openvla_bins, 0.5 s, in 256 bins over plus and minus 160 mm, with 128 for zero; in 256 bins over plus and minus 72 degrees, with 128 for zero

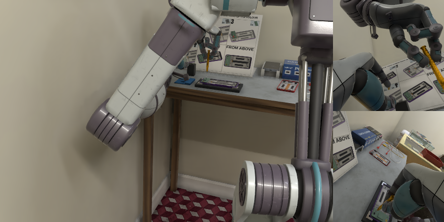R 172 -231 1456, 0 93 37, 95 12 -30, 0, tips 23 47 153, 24 71 155, 9 56 79. L 84 -232 1551, 43 5 90, 1 100 -6, 12, tips 22 -35 154, 23 -82 155, 9 -54 92. Base. Camera 1254, 3 -93 -37

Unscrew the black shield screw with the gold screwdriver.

127 126 128 127 165 142 0 128 128 128 128 128 128 128 128 128 128 128 128 128 128 128 27 128 128 128 128 128 128 128 128 128 128 128 128
